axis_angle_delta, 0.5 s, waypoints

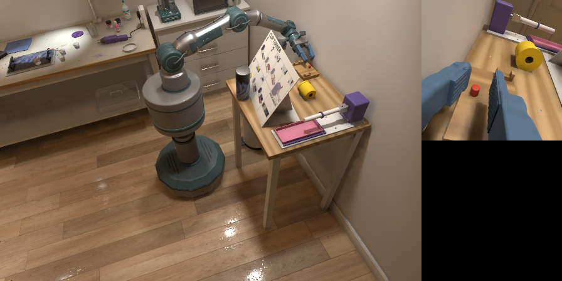R 760 -187 908, -5 -96 -29, -100 5 0, 28. Base. Camera -129 -1328 1843, 15 64 -75, 94 -34 -10

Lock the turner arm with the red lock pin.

position: 0.5 -3.9 -1.8; rotation: -0.95 -0.05 -0.31 2.7
base: 0.0 0.0 0.0
